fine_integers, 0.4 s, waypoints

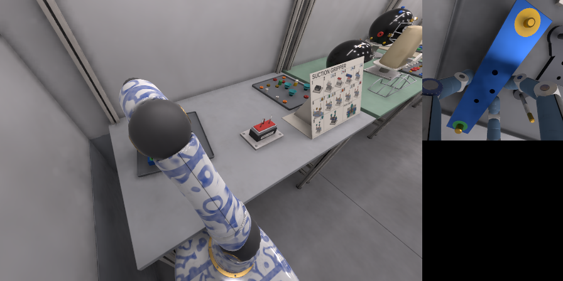R 529 89 48, 1 0 -100, -27 -96 0, 39, tips 0 -36 147, 18 14 144, -19 13 144. Base. Head -30 47. Camera 9 111 554, 59 -34 -73, -50 -87 0
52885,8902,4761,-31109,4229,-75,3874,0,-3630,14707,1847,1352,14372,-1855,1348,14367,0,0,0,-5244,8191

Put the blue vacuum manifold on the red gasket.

52402,7852,9389,-31159,3825,-89,2361,0,-1133,13807,550,348,13574,-556,346,13568,9,-2,3,-5241,8194
